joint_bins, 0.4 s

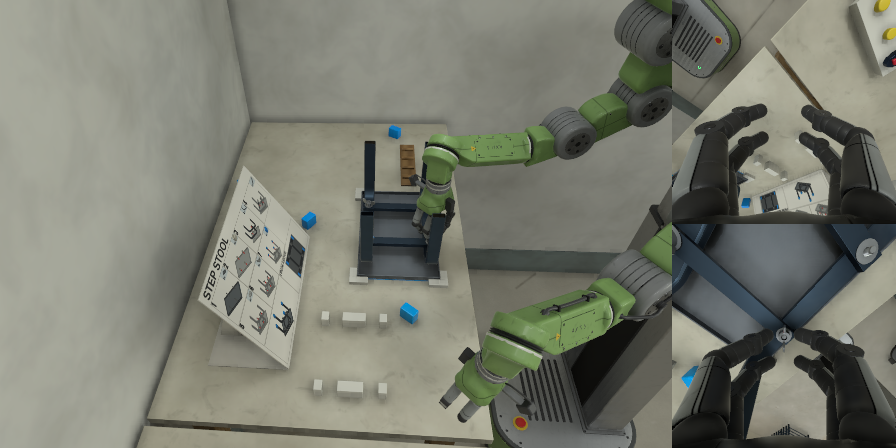R joints -15 -14 68 42 140 119 -69, 491 -84 947, 0 0 -100, -72 -70 0, 22, tips 19 -19 146, 18 19 147, -18 20 147, -18 -18 146. L joints 33 -9 57 62 61 -136 -111, 468 403 1003, 13 -11 -99, 67 74 0, 37, tips 18 26 146, 18 -27 146, -18 -26 146, -18 27 146. Torso joints 847. Base. Camera 646 819 1874, 8 -70 -71, -100 -7 -4

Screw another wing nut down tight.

128 129 121 132 131 121 143 46 128 128 128 128 128 128 128 128 128 128 128 128 128 128 128 128 128 128 128 75 128 128 128 128 128 128 128 128 128 128 128 128 128 128 128 128
